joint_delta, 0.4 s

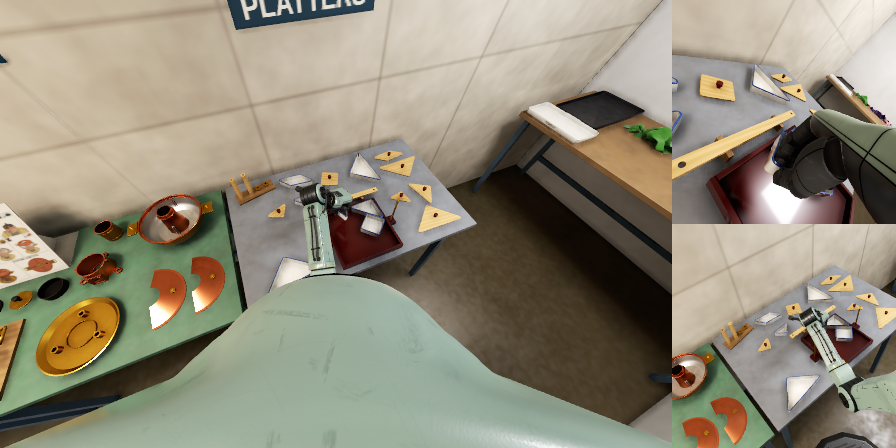R joints -8 16 94 -30 -85 50, 660 -13 937, 2 -2 -100, 70 -72 3, 0, tips 20 49 148, 31 65 149, 8 65 150, -14 51 68. Torso joints 750. Base. Camera 100 -1 1716, 53 -1 -84, -1 -100 0

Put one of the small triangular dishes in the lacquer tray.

R628418601607594293500t504533483i496484493m499483491r500500500
